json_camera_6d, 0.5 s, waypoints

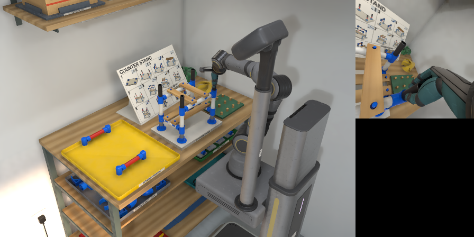R 173 -164 1755, -4 80 60, 10 -59 80, 12, tips 13 26 105, 18 50 106, 4 52 105. Base. Camera 1097, 0 -82 -57
{"arm": {"position": [0.173, -0.164, 1.755], "rotation": [-0.994, -0.095, 0.057, 0.103, -0.593, 0.799], "gripper": 0.012, "thumb": [0.013, 0.026, 0.105], "index": [0.018, 0.050, 0.106], "middle": [0.004, 0.052, 0.105]}, "base": [0.000, 0.000, 0.000]}

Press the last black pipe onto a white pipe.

{"arm": {"position": [0.173, -0.175, 1.746], "rotation": [-0.995, -0.090, 0.051, 0.094, -0.593, 0.800], "gripper": 0.028, "thumb": [0.013, 0.017, 0.105], "index": [0.018, 0.062, 0.106], "middle": [0.003, 0.062, 0.105]}, "base": [0.000, 0.000, 0.000]}
